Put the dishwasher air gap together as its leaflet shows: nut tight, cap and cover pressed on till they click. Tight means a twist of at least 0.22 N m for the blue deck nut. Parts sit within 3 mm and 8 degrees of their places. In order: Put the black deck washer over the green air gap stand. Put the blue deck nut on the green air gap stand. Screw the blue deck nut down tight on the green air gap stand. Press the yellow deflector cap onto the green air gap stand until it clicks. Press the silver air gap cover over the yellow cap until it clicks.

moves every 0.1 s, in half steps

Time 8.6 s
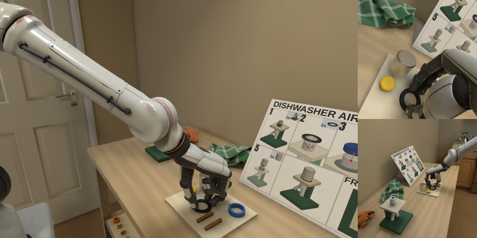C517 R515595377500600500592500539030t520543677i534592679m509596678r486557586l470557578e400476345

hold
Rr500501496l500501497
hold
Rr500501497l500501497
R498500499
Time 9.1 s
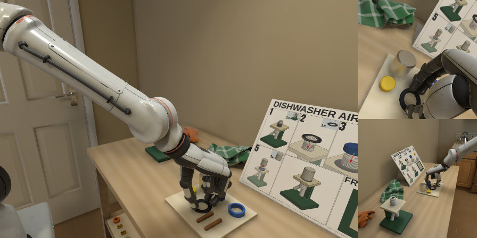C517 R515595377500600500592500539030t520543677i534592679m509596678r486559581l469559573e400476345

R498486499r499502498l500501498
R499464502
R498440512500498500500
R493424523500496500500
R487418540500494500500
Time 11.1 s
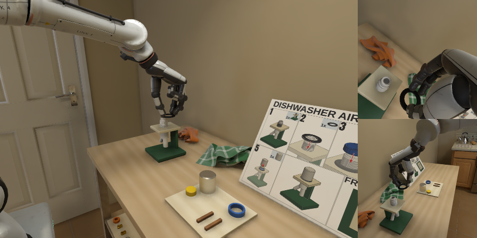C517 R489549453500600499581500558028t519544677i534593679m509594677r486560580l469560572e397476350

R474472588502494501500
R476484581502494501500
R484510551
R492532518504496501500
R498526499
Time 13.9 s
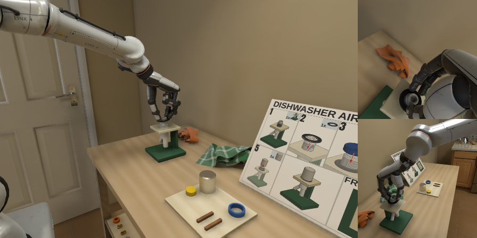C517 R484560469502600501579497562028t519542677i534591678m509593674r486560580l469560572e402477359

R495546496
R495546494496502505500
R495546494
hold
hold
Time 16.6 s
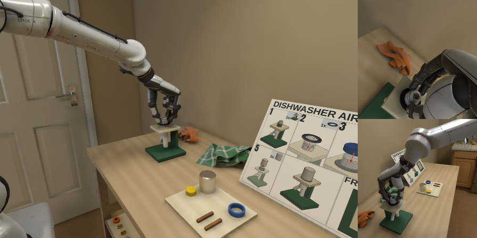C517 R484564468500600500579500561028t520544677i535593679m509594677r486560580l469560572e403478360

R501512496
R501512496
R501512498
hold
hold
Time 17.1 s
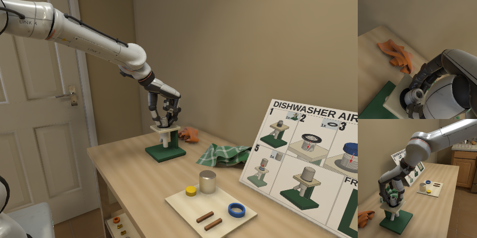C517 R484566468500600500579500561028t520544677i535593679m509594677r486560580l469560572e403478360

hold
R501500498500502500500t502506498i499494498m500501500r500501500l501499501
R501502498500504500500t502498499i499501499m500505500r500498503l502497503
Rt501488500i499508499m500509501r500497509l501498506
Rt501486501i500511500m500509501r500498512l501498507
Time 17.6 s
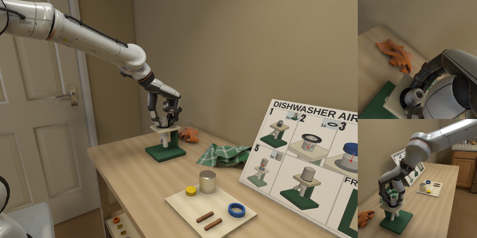C517 R484567468500600500580500560041t521537676i534597678m509600677r486557586l470557577e403478361

R498500499t500488501i500511500r500499509l500499505
R498494499t500495500i500504500r500501504
R501474498r500500502l500500502
R504450493l500500502
R512430475500506500500l500500502
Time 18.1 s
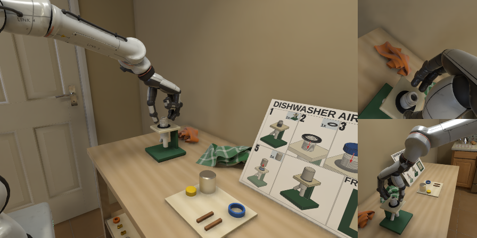C517 R485560467500600500580500559053t521529677i534604678m509604678r486557594l469556582e403478360

R524428451500516500500l501500502
R538444428500524500500
R547470412500528500500l501499502
R551498405499528502500
R550516401497528501500
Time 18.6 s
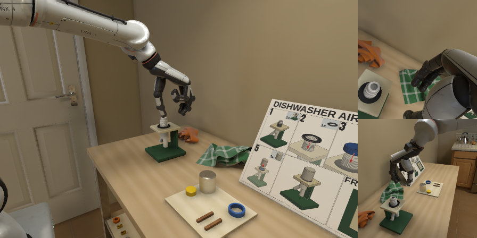C517 R496551446499600501592500539053t521529677i534604678m509604678r486557594l470555585e399476352

R550524401498528499500
R550522401498526499500
R549524404496526499500
R549524404496528499500
R549524406498528499500
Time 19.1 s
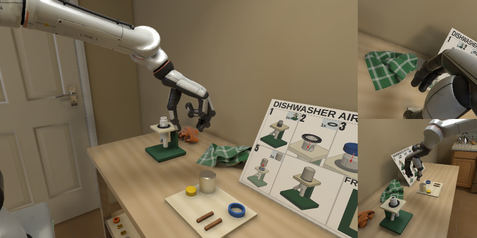C517 R510557420499600501599501514053t521529677i534604678m509604678r486557594l470555585e396476348

R549524406498528499500
R551526407496528499500
R551530407496528499500
R551532405498528499500
R551528405499526497500
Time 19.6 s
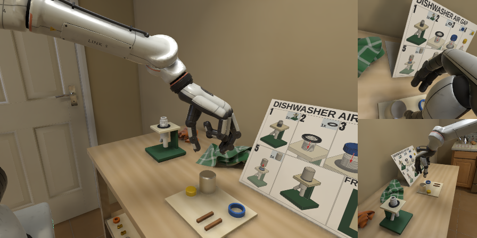C517 R524565395499600501599501489053t521529677i534604678m509604678r486557594l470555585e400476348

R552524403497526497500
R553522406496528499500
R549526413498528499500
R542534421498526499500
R527544448497518497500
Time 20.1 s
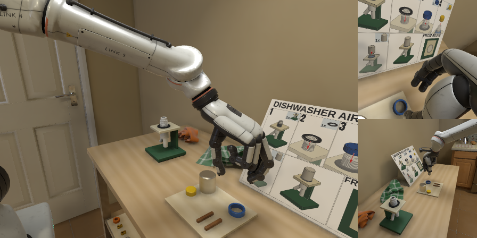C517 R537573371499600501594502465053t521529677i534604678m509604678r486557594l470555585e409477349

R511548478497508497500
R502532494
hold
R498500499
hold
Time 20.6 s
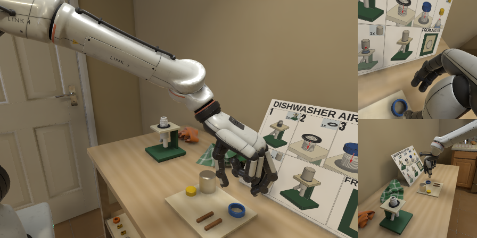C517 R538578370500600500593500463053t521529677i534604678m509604678r486557594l470555585e412478350

hold
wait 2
R497500501
hold
hold
R498498499500502500500
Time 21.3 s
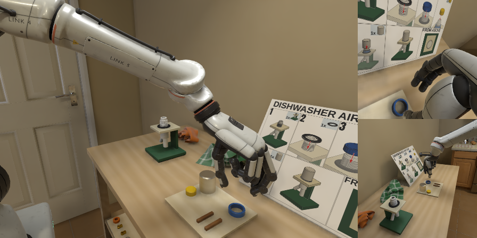C517 R538579370500600500593500463053t521529677i534604678m509604678r486557594l470555585e412478350

hold
R499510497
R497534497
R496554499
R499564502
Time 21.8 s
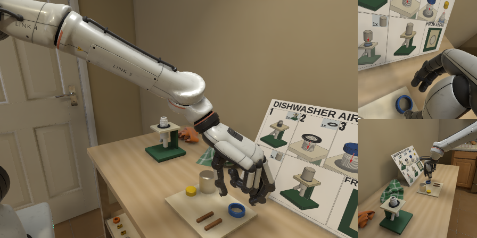C517 R537587370500600500593500463053t521529677i534604678m509604678r486557594l470555585e414479351

R502558501
R501544498
R497524497
hold
hold
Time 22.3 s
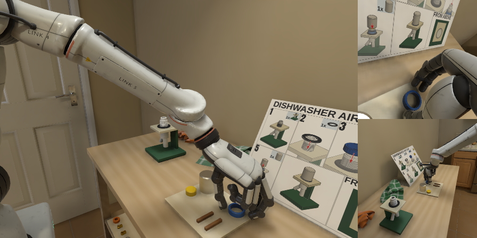C517 R538596370500600500593500463053t521529677i534604678m509604678r486557594l470555585e418480352

hold
hold
R498502499500498500500t500505500i500495500m500495500
R498504499500496500500t500511500i500489500m500489500
R498504499500496500500t500512500i500488500m500488500
Rt500511500i500494500m500494500
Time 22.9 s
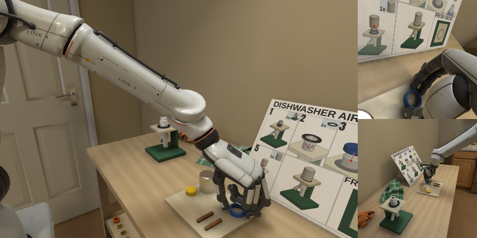C517 R538596370500600500594500465037t521536677i534594678m509594678r486557594l470555585e418480352

R499504497t501504499i499500499m500500499r500500499l500500499
Rt501512496i499496498m500496497r500500496l500501497
Rt502519494i499492497m500492496l501501496
R499500497r500500496l501501496
R499482497t501519495i499491498m500491497r500500496l501501496
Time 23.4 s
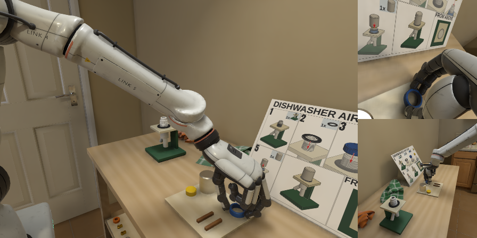C517 R537596370499600500594501465035t521538676i534595677m509595677r486557589l470556580e418480352

R496460501r500500496
R488438517500490500500t501518496i498490498r500501496l500501497
R480428538500480500500r500501496l500501497
R470426555500470500500
R460432565500466500500i499491498r500501496l500501497
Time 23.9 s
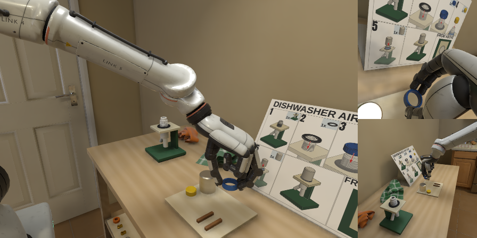C517 R533579379500600499598500481035t521538676i533594678m509594677r486558583l470558575e409477350

R454442573502464501500
R450452577501464503500
R449462582501464503500r499502498l500501498
R449468587502462501500
R449472589502462501500
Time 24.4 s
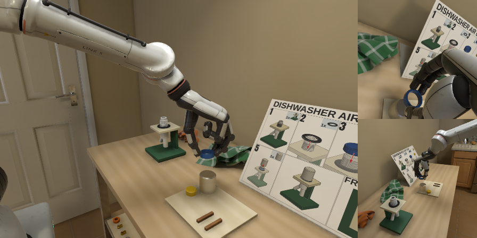C517 R519568402501600499599499515035t521538676i534595678m509594677r486560580l469560572e398476347

R449470589503464503500
R452468592503464503500
R455468595503464503500
R454470590503464503500
R453470588504462501500
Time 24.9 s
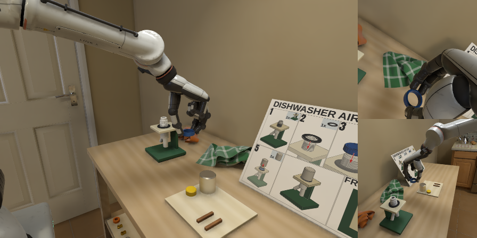C517 R507559427501600499588500548035t521538676i534595678m509594677r486560579l469560572e397476347

R454472584502464501500
R456474585501464503500
R456472587503462503500
R454470586503464503500
R450470585504464501500
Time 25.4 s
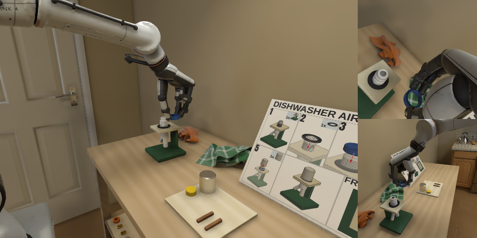C517 R494552451501600498567501574035t521538676i534595678m509594677r486560579l469560572e400476352

R447472586504464501500
R448478578504464501500
R455492563503468503500
R473516540503478503500
R490536520504488501500
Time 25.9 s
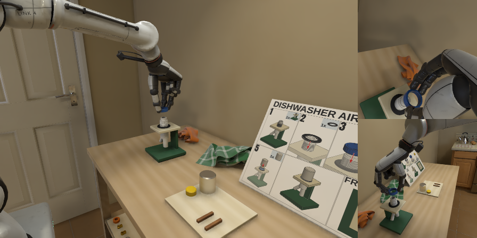C517 R484551468501600499544501590035t521538676i534595678m509594677r486560579l469560572e404478358

R498528506
hold
hold
hold
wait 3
R501498496
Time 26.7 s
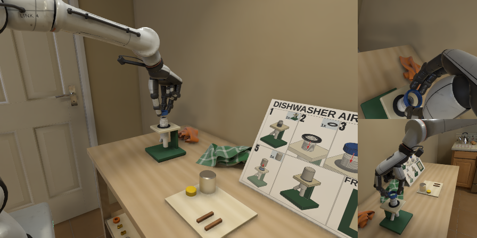C517 R483554468500600500543500590035t521538676i534595678m509594677r486560579l469560572e405478359

Rm499492498r500501500
hold
hold
R499500497
R499506497
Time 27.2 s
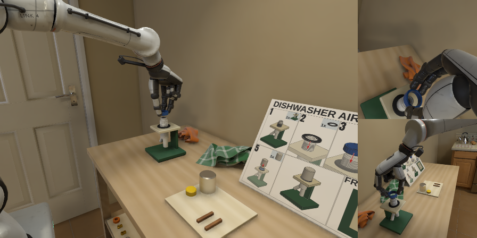C517 R484554468500600500543500590035t521538676i534595678m508595678r486561580l469560572e405478359

R500510500
R500510500
R499508497
R499508496500500500500
R499508497
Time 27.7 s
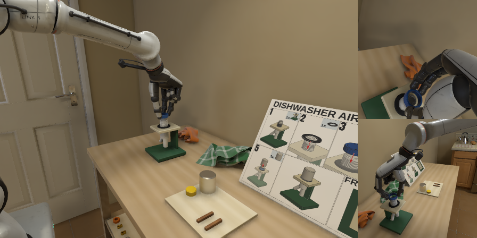C517 R484557468500600500543500590035t521538676i534595678m508595678r486561580l469560572e405478359

R501508498
R499508497
R499508497
R499508497
R499510497
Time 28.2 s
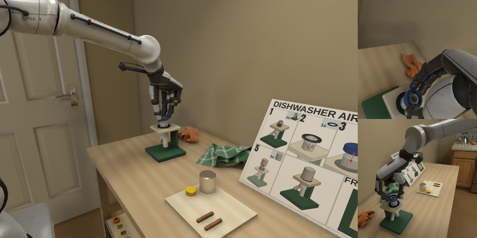C517 R484560469500600500543500590035t521538676i534595678m508595678r486561580l469560572e406478360

R499510497
R499510496
R499510497
R499510497
R499508497
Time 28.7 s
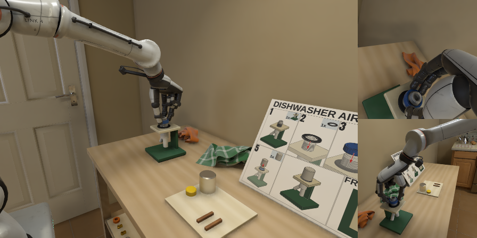C517 R484563469500600500543500590035t521538676i534595678m508595678r486561580l469560572e406478360

R499508497
R499510497
R499510497
R499510497
hold
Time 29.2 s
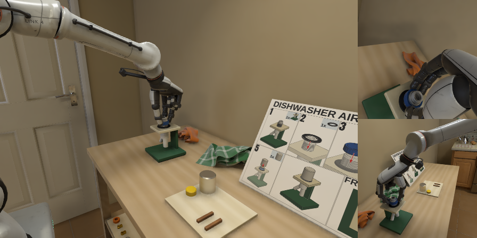C517 R484564469501600500543499590035t521538676i534595678m508595678r486561580l469560572e406478360

R501498498500500500500
hold
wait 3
R499500497500502500500t501510498i499495499m500495499
R499500497500504500500t500501500i500499500m500499500
Rt500499500i500501500m500501500
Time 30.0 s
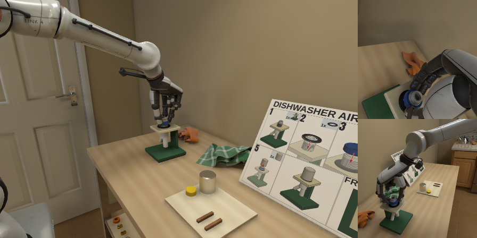C517 R484564469500600500545499590036t520537676i534595678m508595678r486561580l469560572e406478360

R499500497500502500500t500499500i500502500m500502500
Rt500498500i500502500m500502500
R501500498t500498500i500503500m500502500
R504498501500498500500t501492500i500507500m500507500r500498503l500499502
R505498506500496500500t501488500i500512500m500512500r500495505l501497508
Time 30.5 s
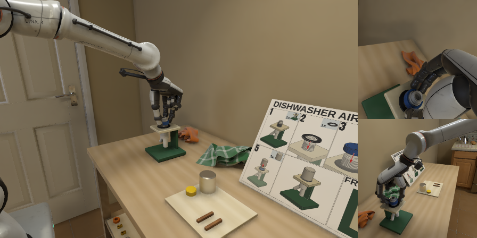C517 R484565469500600500545500589046t520533677i534600678m508600678r486560580l469559572e406478361

R505498512500496500500t501484500i500516500m500516500r500498509l501498505
R507500519t500483500i500517500m500517500r500499506l501498508
R510498522t500483500i500517500m500517500r500499504l501499506
R510500522t500483500i500517500m500517500r500500503l501498504
R508500521t500486500i500513500m500513500r500500503l501500502
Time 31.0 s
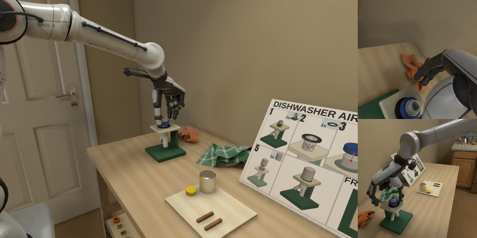C517 R487565474500600500543500590100t521506677i534628678m508627678r486556590l470556583e410480365

R504502520r500500503
R498498520r500500503l500500501
R491498522r500501502
R491496522
R495496523t501503501
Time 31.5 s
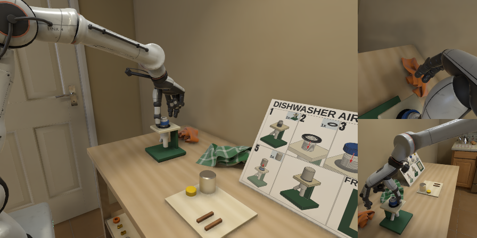C517 R486565481500600500543500590120t521493676i534634678m509634678r486557594l470555585e412482369

R497496522t501506501
R498496518t500509501
R503496518t499511501
R505498516t497510501
R510498516t495509501
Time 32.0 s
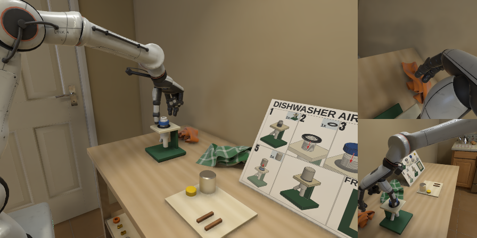C517 R485565487500600500544500590115t526498676i534635678m509634678r486557594l470555585e414483373

R513496512t494506501
R516496509t493504500
R519498506
R522498503t492499500
R523496499t491497499
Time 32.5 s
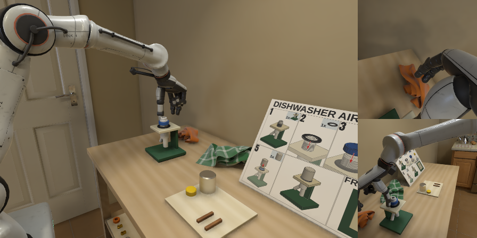C517 R489565491500600500544500590108t525505678i534635678m509634678r486557594l470555585e417486376

R523496495t491495499
R521496492t492492498
R519498487t494490498
R518500483t496489498
R516500478t497487498
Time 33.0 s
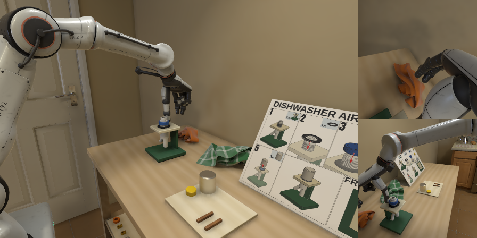C517 R495565490500600500544500590106t518507677i534635678m509634678r486557594l470555585e419487377

R512500475t498485498
R507500473t500483498
R500500475t504483498
R495500475t507486498
R493500475t509490499
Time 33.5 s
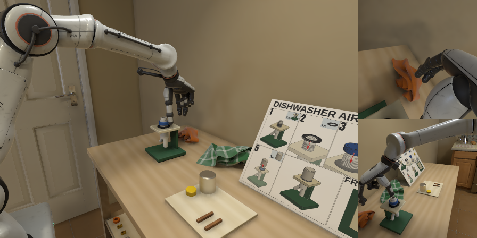C517 R497565484501600500542499591119t512494675i534635678m509634678r486557594l470555585e419485374

R491498476t511494500
R488498479t511498500
R484498484t510502501
R481500486t509504501
R478500489t508506501
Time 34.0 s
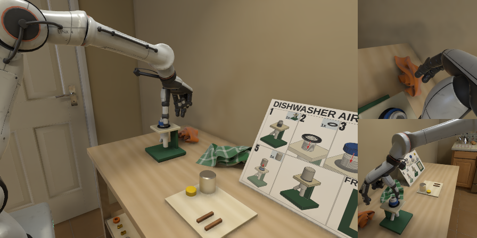C517 R494565479501600500542499591124t520489675i534635678m509634678r486557594l470555585e416483371

R478500491t507508501
R478500497t506508502
R479498502t506508502
R479498506t505509502
R480496510t503510501
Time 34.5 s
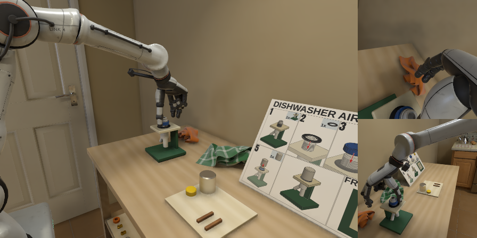C517 R489566479501600500543500590120t525493676i534635678m509634678r486557594l470555585e413482369

R485498514t502510501
R489498515t500510501
R492498518t498510501
R496498520t496510501
R500496519t495509501
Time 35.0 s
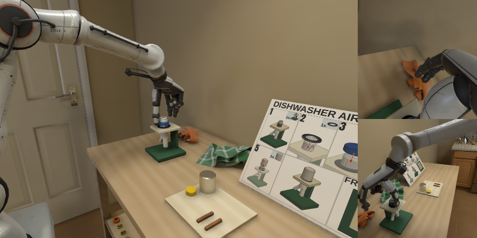C517 R485566484500600500543500590114t528499677i534635678m509634678r486557594l470555585e413482371

R505496518t493507501
R507496517t492505501
R508498513t492503500
R513498511t492501500
R518498510t492499500
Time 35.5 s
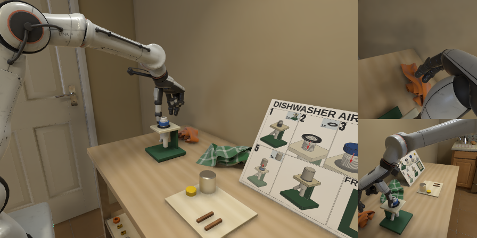C517 R487566489500600500544500590110t525503677i534635678m509634678r486557594l470555585e415484375

R522496505t491499499
R525496500t491498499
R525496495t490496498
R524496491t490492498
R523496488t492490498
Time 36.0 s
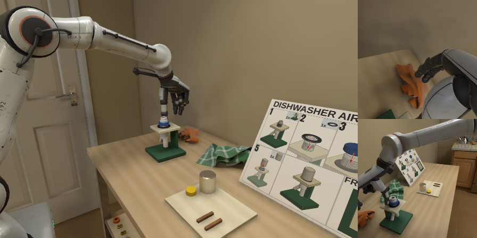C517 R492565491500600500544500590106t519507677i534635678m509634678r486557594l470555585e418486377

R519498485t495488498
R516500482t498487498
R513500479t499485498
R510500476t501484498
R504500474t504485498
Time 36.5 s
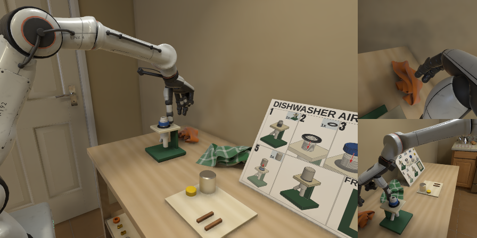C517 R497565487501600500543499590113t513500676i534635678m509634678r486557594l470555585e420487376

R498500474t507488499
R493502475t509491499
R490500478t510494500
R490500480t511498500
R492500487t511500501
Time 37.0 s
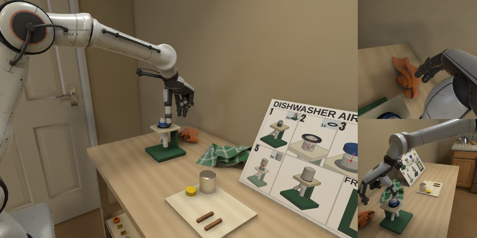C517 R496566482501600500542499591123t516490675i534635678m509634678r486557594l470555585e418485373

Rt511503501
Rt510505501
Rt510507501
R494498498t510508501
R489496494t510508502
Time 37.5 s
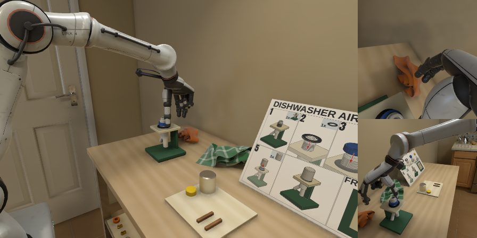C517 R496566480501600500542500591121t519492675i534635678m509634678r486557594l470555585e418484372

R483496493t511508502
R477498493t511508502
R473498493
R471498497t512509501
R473498504
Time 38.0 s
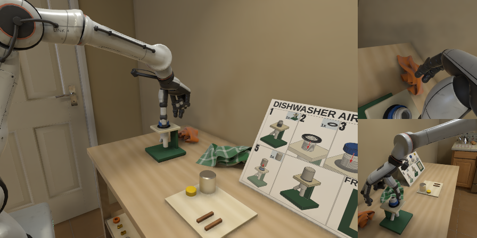C517 R492566478501600500542500591120t521493676i534635678m509634678r486557594l470555585e414482369

R478498510t511512502
R482498511t505514502
R483496514t501514502
R487496515t498513502
R491496516t495511501
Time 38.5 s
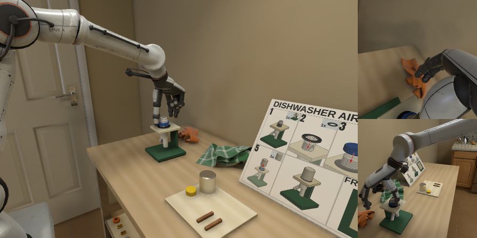C517 R486566482500600500543500590113t532500677i534635678m509634678r486557594l470555585e412482370

R493496517t493508501
R497498516t491505500
R501498515t491503500
R506498514t492501500
R508498515t492500500
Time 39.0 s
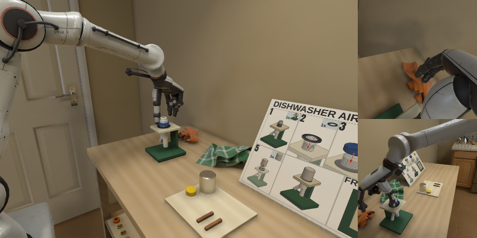C517 R485566487500600500544500590109t525504677i534635678m509634678r486557594l470555585e414483373

R513496512t492499499
R518496510t492499499
R521496507t492498499
R523496505t491497499
R523496499t490495499
